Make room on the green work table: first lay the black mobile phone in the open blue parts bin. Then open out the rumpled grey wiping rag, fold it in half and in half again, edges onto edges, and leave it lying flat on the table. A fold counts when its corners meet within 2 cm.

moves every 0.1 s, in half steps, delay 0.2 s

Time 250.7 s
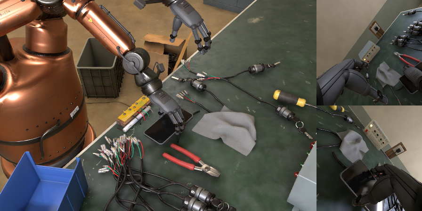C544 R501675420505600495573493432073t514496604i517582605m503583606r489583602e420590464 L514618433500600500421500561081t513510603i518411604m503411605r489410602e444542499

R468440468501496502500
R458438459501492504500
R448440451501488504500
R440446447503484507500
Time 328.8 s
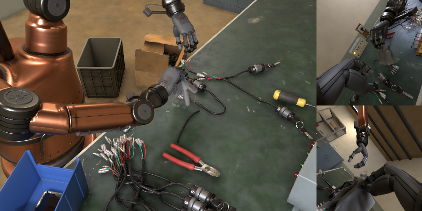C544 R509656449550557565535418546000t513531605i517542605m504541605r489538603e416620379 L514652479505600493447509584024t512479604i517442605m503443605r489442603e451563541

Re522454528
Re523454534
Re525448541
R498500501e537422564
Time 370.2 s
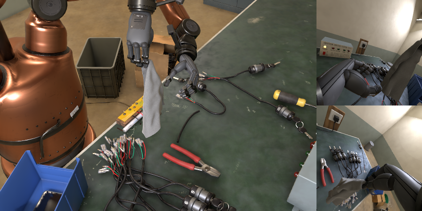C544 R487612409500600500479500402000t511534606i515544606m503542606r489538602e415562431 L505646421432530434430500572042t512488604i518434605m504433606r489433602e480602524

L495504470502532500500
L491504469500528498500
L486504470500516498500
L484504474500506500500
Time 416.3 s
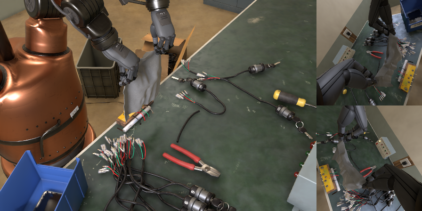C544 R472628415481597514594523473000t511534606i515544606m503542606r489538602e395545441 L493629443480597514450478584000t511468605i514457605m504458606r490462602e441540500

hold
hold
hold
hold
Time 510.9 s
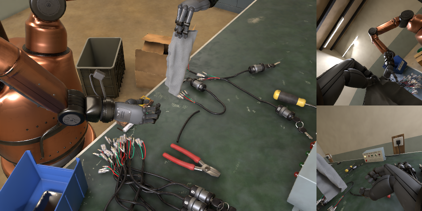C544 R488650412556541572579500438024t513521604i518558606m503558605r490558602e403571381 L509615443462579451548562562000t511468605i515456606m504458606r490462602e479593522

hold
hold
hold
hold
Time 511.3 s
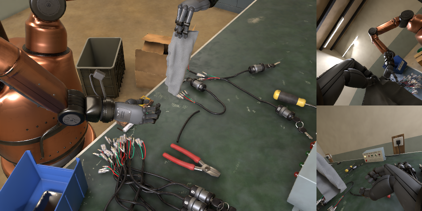C544 R488650412556541572579500438024t513521604i518558606m503558605r490558602e403571381 L509615443462579451548562562000t511468605i515456606m504458606r490462602e479593522

hold
hold
hold
hold
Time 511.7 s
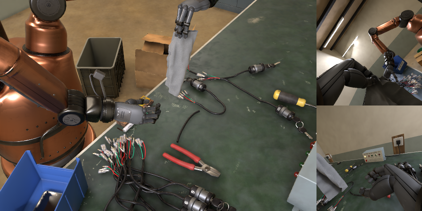C544 R488650412556541572579500438024t513521604i518558606m503558605r490558602e403571381 L509615443462579451548562562000t511468605i515456606m504458606r490462602e479593522

hold
R501498502 L498500500500492500500
R505498505 L496500499502482500500
R506498508502498499500 L494498501502474499500
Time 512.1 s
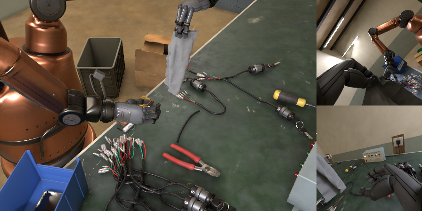C544 R488650412556541572579500438024t513521604i518558606m503558605r490558602e403571381 L509615443463579451548562563000t511468605i515456606m504458606r490462602e479593523

R507500506 L493498503502472499500
R505500503502500499500 L494498501502470500500
R507498506 L494500501502470500500
R508498508500500498500 L492500500502470500500
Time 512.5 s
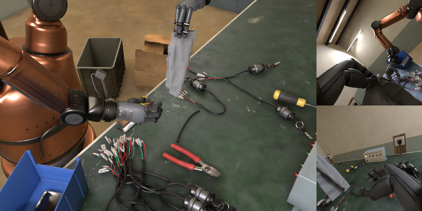C544 R490650413556540573579500439024t513521604i518558606m503558605r490558602e404572381 L508615443473580446535560572000t511468605i515456606m504458606r490462602e473588533

R508500508500500498500 L492498500502470499500
R509500506502500499500 L494498499502472499500
R509500506502500499500 L494498499502472499500
R511500507502500499500 L494498499502470500500
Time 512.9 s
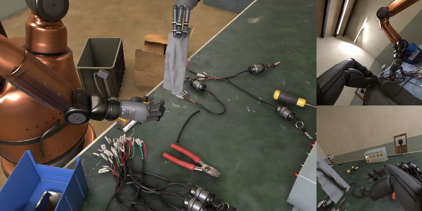C544 R491650415556539573579500439024t513521604i518558606m503558605r490558602e405573382 L507615442485581443518559579000t511468605i515456606m504458606r490462602e466582540

R510498509 L492498500502470500500
R509498506502500499500 L492498500502470499500
R507500506 L492498498502472499500
R505500505 L495500497502472500500
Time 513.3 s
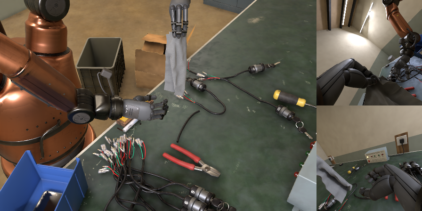C544 R494650416556537574579500439024t513521604i518558606m503558605r490558602e407574382 L506615442498582443500557582000t511468605i515456606m504458606r490462602e459576545

R507500506500500498500 L494500499502470500500
R507500506 L492498500502470499500
R505498505502500499500 L492498498502472499500
R505498503 L494500499502472500500
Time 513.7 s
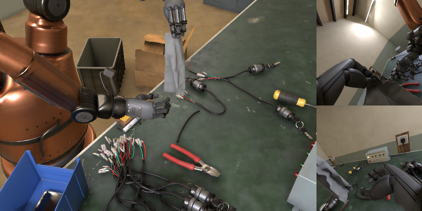C544 R495650417557536574579500439024t513521604i518558606m503558605r490558602e408575383 L505615442510583445482556581000t511468605i515456606m504458606r490462602e453572547

R505500503 L494500499502472500500
R503500505 L494498499502478499500
R503500503 L497498497500482498500
R502500500500500498500
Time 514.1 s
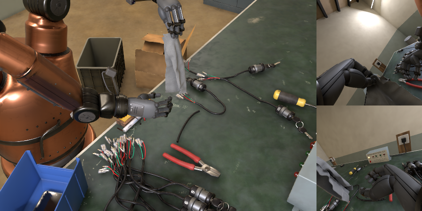C544 R496650418557535575579500439024t513521604i518558606m503558605r490558602e408575383 L504615442521584450466555577000t511467605i515456606m504458606r490462602e449568548

L498498500500496500500
hold
hold
L500500500
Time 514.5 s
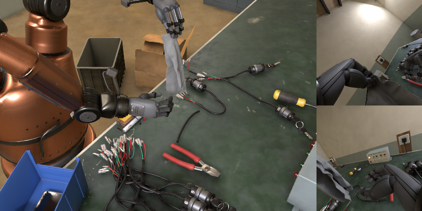C544 R497650418557534575580500439024t513521604i518558606m503558605r490558602e409576383 L504615441525584452461555574000t511467605i515456606m504458606r490462602e449568548

hold
hold
hold
hold
hold
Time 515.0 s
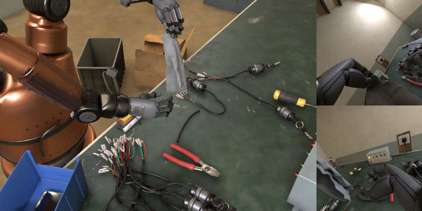C544 R497650418557534575579500439024t513521604i518558606m503558605r490558602e409576383 L504615441525584452462555574000t511467605i515456606m504458606r490462602e449568548

R511504513t500501500i500498500m500499500r500495500
R525510524t500505499i500496499m500498499
R530512530t500504500i500495500m500495500r500496500
R531512528t500504499i500497499m500498499e525520518
R531512528500502502500t501509498i500495499m500497499e523520518
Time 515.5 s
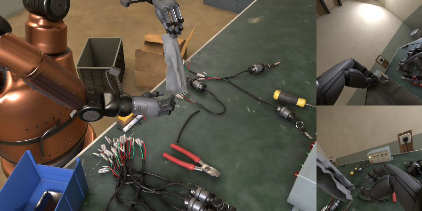C544 R500651422557534575580500439020t513523604i518555605m503557605r490554602e412578386 L504615441525584452461555574000t511467605i515456606m504458606r490462602e449568548

R531512528t501500500i500499500m500499500
R527510527t500505499i500496499m500498500
R522508520t500497501i500501501m500501501
R512506511t500505499i500497499m500499500
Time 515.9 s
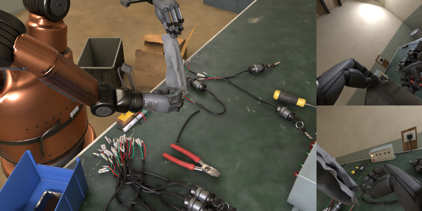C544 R507654428557535574579500439011t513528603i518552605m503554605r490554602e417582391 L504615441525584452462555574000t511467605i515456606m504458606r490462602e449568548

Rt500499500i500501500
Rt499497501i500502500
Ri500503501
R500500502
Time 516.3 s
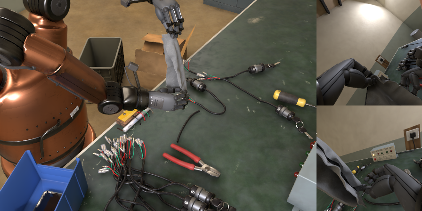C544 R509655430557535574579500439009t513530603i518550604m503553605r490554602e418583392 L504615441525584452462555574000t511467605i515456606m504458606r490462602e449568548

R504502509
R510506517500500498500m500501500
R514508520
R514508518
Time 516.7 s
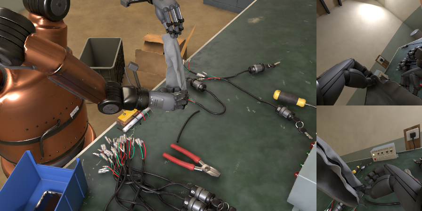C544 R510656431557535574579500439014t512526604i518553605m503553605r490554602e419584393 L504615441525584452462555574000t511467605i515456606m504458606r490462602e449568548

R508504510
hold
hold
hold
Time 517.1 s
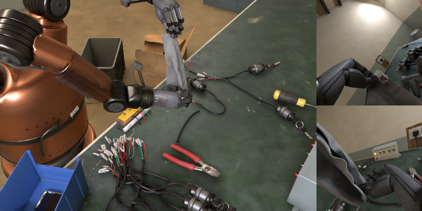C544 R512657434558534574579500439015t512526604i518553605m503554605r490554602e421586395 L504615441525584452462555574000t511467605i515456606m504458606r490462602e449568548

hold
R501502504t500504500i500495500m500496500r500495500
R503502507
Rt500504500i500495500m500496500r500495500
Rt500504500i500495500m500496500r500495500
Rt500504500i500495500m500496500r500495500
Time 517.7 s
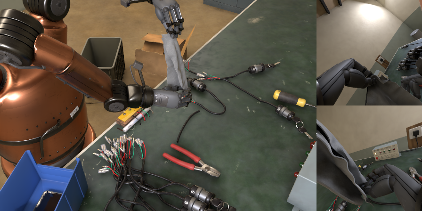C544 R512657435558534574579500439008t512529604i518549605m503550605r490550602e421586396 L504615441525584452462555574000t511467605i515456606m504458606r490462602e449568548

Rt500504500i500494500m500496500r500495500
Rt500504500i500494499m500495500r500494500
Rt500504500i500494498m500495500r500495500
Rt500505500i500494498m500495500r500495500
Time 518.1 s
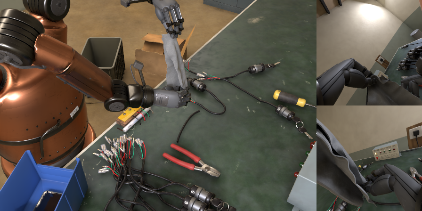C544 R512657435558534574579500439000t512532605i518544606m503546605r490544602e421586396 L504615441525584452462555574000t511467605i515456606m504458606r490462602e449568548

Rt500507499m500495500
Rt501505499i499499500m500499500
Rt502512496i498494498m501496498
Rt502519493i498490496m501494497
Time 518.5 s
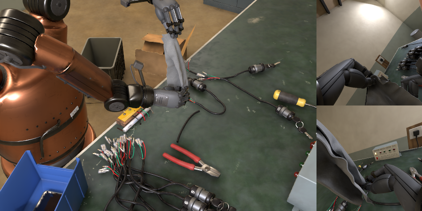C544 R512657435558534574579500439000t512532606i519542606m503542606r490539603e421586396 L504615441525584452462555574000t511467605i515456606m504458606r490462602e449568548

Rt503522491i498488495m501493496
hold
hold
hold
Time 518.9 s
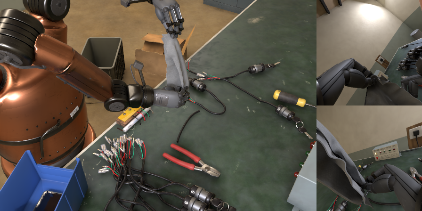C544 R512657435558534574579500439000t511533605i516542605m503542606r490538602e421586396 L504615441525584452462555574000t511467605i515456606m504458606r490462602e449568548

Ri501488495
hold
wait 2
R492500492493498504500 L503504507498508500500
R483500484484498507500 L506510512498514501500
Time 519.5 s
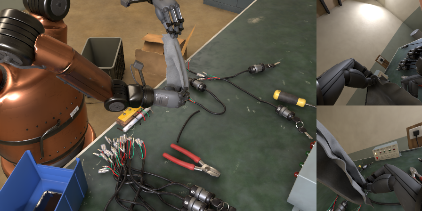C544 R512657435558534574579500439000t511534605i516543606m503542606r490538602e421586396 L504615441525584452462555574000t511467605i515456606m504458606r490462602e449568548

R480500479477498509500 L508516518496520501500
R477500476475498511500 L510520521496524501500
R475496474475496513500 L513524524496528499500
R475494476473496512500 L511526523496528499500
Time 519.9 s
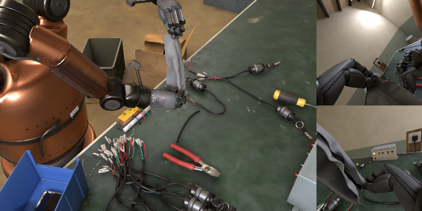C544 R508658430554548569580496440000t511534605i516543606m503542606r490538602e419579398 L505618445517583446472556578000t511467605i515456606m504458606r490462602e451575551

R476494478473496512500 L510528521496526501500
R476492480473496512500 L510528517496526501500
R476490480473498512500e488456542 L509530514496526501500
R476490480472498514500e489456555 L509532514496526501500
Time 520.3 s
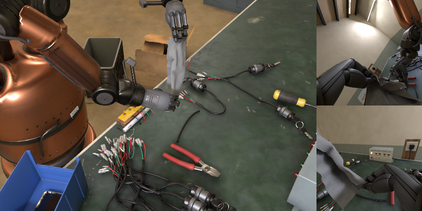C544 R503657425547566559582491444000t511534605i516543606m503542606r490538602e416570403 L507624449506581441488559580000t511467605i515456606m504458606r490462602e456584552

R477488484472496514500e490460561 L509534514496526501500
R478486487473496512500e489466563 L510536511494526501500
R478484487473498512500e487470565 L508536508496526501500
R480484489473498512500e487474565 L506536508496526501500
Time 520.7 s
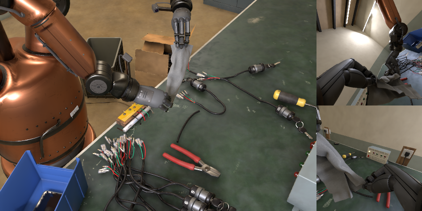C544 R498655421539580545584488448000t511534605i516543606m503542606r490538602e414562415 L509631452494578438504562578000t511468605i515456606m504458606r490462602e462593550

R479482491473496512500e487478567 L505538505496526499500
R481484494473496512500e486482569 L505540503496526499500
R483484494473498512500e486486569 L506540501496528501500
R484482496473498512500e486490569 L504540499496526501500
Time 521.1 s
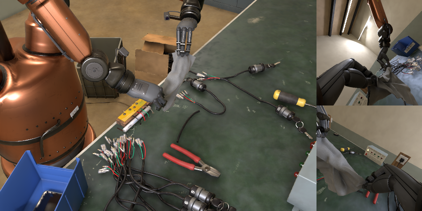C544 R493652418531591528587485453000t511534605i516543606m503542606r490538602e411557429 L510640453481576438519565574000t511468605i515456606m504458606r490462602e469603545

R486482499473496512500e485494566 L501540496496526501500
R485482501473496512500 L501540496496526501500
R485482503473498512500 L501538494496524499500
R487482503475498511500 L500536492496522499500
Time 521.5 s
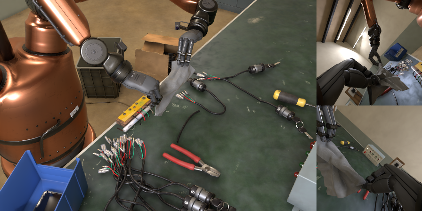C544 R490649417523597510589483458000t511534605i516543606m503542606r490538602e407555442 L510649453468574440532568566000t511468605i515456606m504458606r490462602e475613536

R491486504480498508500 L499530494498520500500
R493490503484498507500e491506537 L499524494498516500500
L499514496
hold
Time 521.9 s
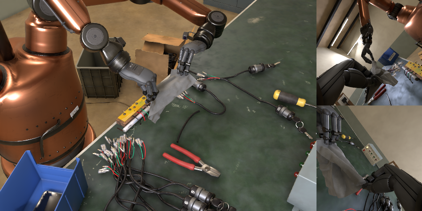C544 R487646417516599495591483462000t511534605i516543606m503542606r490538602e404556452 L510655451460572443542569559000t511468605i515456606m504458606r490462602e479619527

hold
hold
hold
hold
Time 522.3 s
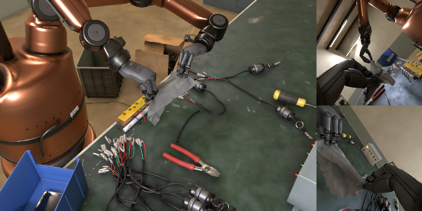C544 R487646417516599494591483462000t511534605i516543606m503542606r490538602e404556452 L510656451460572444542569559000t511468605i515456606m504458606r490462602e479620526

hold
hold
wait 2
R491502504505500513500 L498500500
R481502510510500527500 L496502501
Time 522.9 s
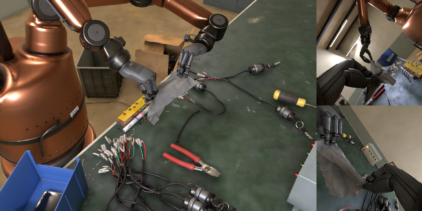C544 R487646417516599494591483462000t511534605i516543606m503542606r490538602e404556452 L510656451460572444542569559000t511468605i515456606m504458606r490462602e479620526

R480496508513498532500 L494502501
R481494510513498532500 L492502500
R484496509513498532500e501498389 L487506501500502502500
R488502507514498530500e510514406 L485512501
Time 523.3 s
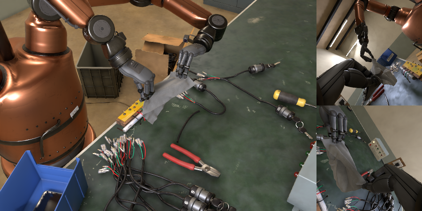C544 R482646420494600502592506462000t511534605i516543606m503542606r490538602e403550430 L509657451460572444542569559000t511468605i515456606m504458606r490462602e479620527

R498512501513500524500e519526428 L490524500502500499500
R509522496509500516500e524534448 L497534497505500495500
R519524488506498512500e528536459 L500534498508500494500
R527520482503496505500e525532471 L503528497510500494500
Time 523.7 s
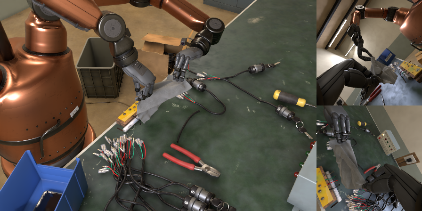C544 R482649420476597509590526464000t511534605i516543606m503543606r490538602e407554414 L507663451461574446543567560000t511468605i515456606m504458606r490462602e479621528

R530518478 L503522495508500494500
R530518478500496498500 L503520495508500494500
R532520479499496496500 L507524496510500494500
R529524480497496493500 L509526496510500492500
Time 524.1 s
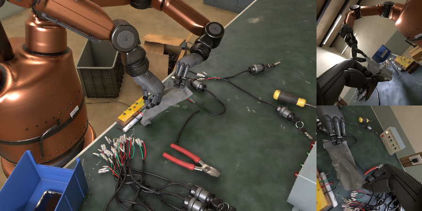C544 R488653416474596510590527467000t511534605i516543606m503543606r490538602e412561409 L508667450464578450546562564000t511467605i515456606m504458606r490462602e479622526

R526526484496496489500 L507520497508500494500
R526528484495496487500 L504512499505500495500
R524528485495496485500 L504512499507500496500
R524532485493496484500 L504516499507500496500
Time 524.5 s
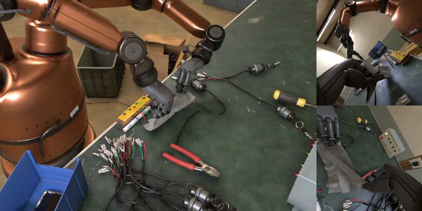C544 R494658412481598507593520469000t511534605i516543606m503543606r490538602e416566409 L509672450467583455548556567000t511467605i515456606m504458606r490462602e480622524

R519534488492498482500 L505518497507500496500
R515538489493500478500 L505516497505500495500
R510536492493500478500 L502510499503500497500
R508530494494500482500 L500504500502500499500
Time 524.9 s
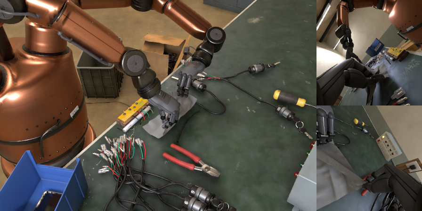C544 R499666409494600502595506470000t511534605i516543606m503542606r490538602e419569415 L511676449470586459550551570000t511467605i515456606m504458606r490462602e481622522

R505514497496500489500
hold
R499500498499500498500
hold
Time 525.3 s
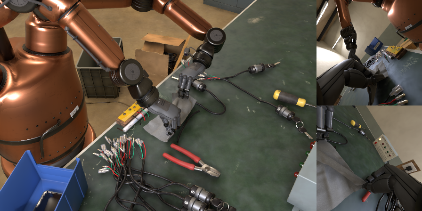C544 R501670408503600499595497470000t511534605i516543606m503542606r490538602e422572427 L511676449470587460550550570000t511467605i515456606m504458606r490462602e481622521

hold
hold
hold
R487494511497502495500
R472488522496502489500e488496596
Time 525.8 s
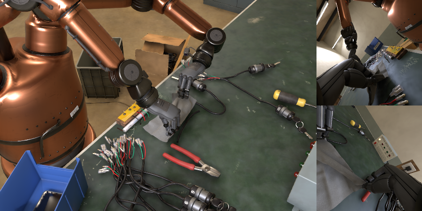C544 R501670408504600499595496470000t511534605i516543606m503542606r490538602e422572429 L511676449470587460550550570000t511467605i515456606m504458606r490462602e481622521

R467484529496502489500
R467488525497504495500
R467500525501504506500
R469508528505502515500
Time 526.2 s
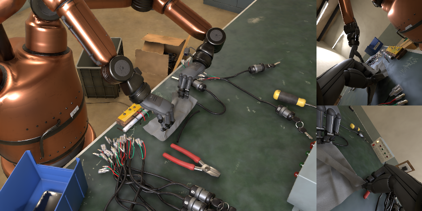C544 R495668413510599497594490468000t511534605i516543606m503542606r490538602e419571447 L511676449470586460550550570000t511467605i515456606m504458606r490462602e481622522

R473512527508502520500
R476514523509504523500
R481516518510504527500
R486516515512502529500
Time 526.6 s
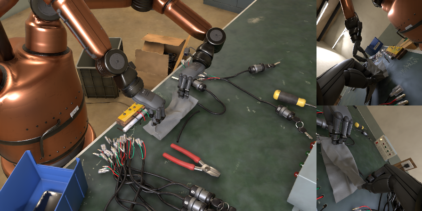C544 R489670418498600500594502466000t511534605i516543606m503542606r490538602e418567439 L511676449470587460550550570000t511467605i515456606m504458606r490462602e481622522

R487516513514502530500
R487516513514502528500
R489516514511502525500
R489514512509502523500
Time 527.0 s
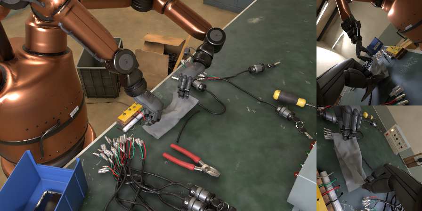C544 R485674422477597509591524465000t511534605i516543606m503543606r490538602e419569417 L511676449470587460550550570000t511467605i515456606m504458606r490462602e481622522

hold
R498502501503500505500
hold
hold
